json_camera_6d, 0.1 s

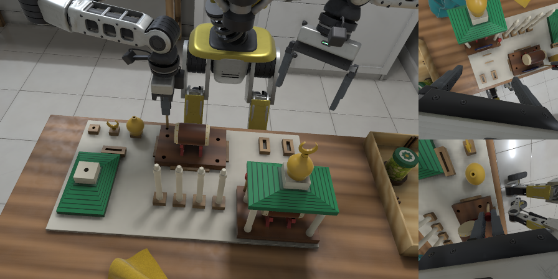R -109 -82 844, -6 65 76, 4 -76 65, 14. L 202 -98 686, -24 82 52, -84 -44 31, 110. Base. Camera 701, 6 -65 -76
{"right": {"position": [-0.109, -0.082, 0.844], "rotation": [-0.997, -0.070, -0.021, 0.040, -0.759, 0.650], "gripper": 0.014}, "left": {"position": [0.202, -0.098, 0.686], "rotation": [-0.479, 0.360, -0.800, -0.843, -0.441, 0.307], "gripper": 0.110}, "base": [0.000, 0.000, 0.000]}

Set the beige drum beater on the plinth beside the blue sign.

{"right": {"position": [-0.109, -0.080, 0.846], "rotation": [-0.997, -0.071, -0.021, 0.040, -0.758, 0.651], "gripper": 0.000}, "left": {"position": [0.202, -0.098, 0.686], "rotation": [-0.479, 0.360, -0.800, -0.843, -0.441, 0.307], "gripper": 0.110}, "base": [0.000, 0.000, 0.000]}
